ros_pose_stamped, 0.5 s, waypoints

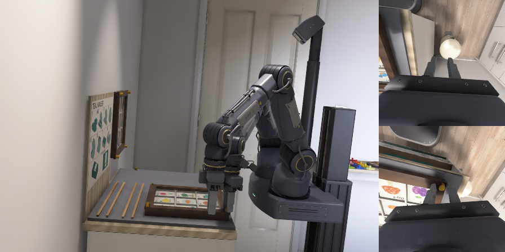R 321 308 901, -1 0 -100, -33 94 1, 28. L 400 506 959, 0 0 -100, -1 100 0, 28. Base. Camera 521 1636 1332, -3 -99 -11, -100 2 8
right_pose: {position: {x: 0.3214, y: 0.3081, z: 0.9014}, orientation: {x: 0.167, y: -0.986, z: -0.003, w: 0.005}}
right_gripper: {position: 0.0279}
left_pose: {position: {x: 0.3995, y: 0.5062, z: 0.9585}, orientation: {x: -0.005, y: 1.000, z: -0.001, w: 0.000}}
left_gripper: {position: 0.0277}
base: {forward: 0.0000, left: 0.0000, turn_left: 0.000}

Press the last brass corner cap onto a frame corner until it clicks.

right_pose: {position: {x: 0.3407, y: 0.2776, z: 0.9314}, orientation: {x: 0.163, y: -0.987, z: -0.002, w: 0.001}}
right_gripper: {position: 0.0309}
left_pose: {position: {x: 0.3998, y: 0.5055, z: 0.9587}, orientation: {x: -0.005, y: 1.000, z: -0.001, w: 0.000}}
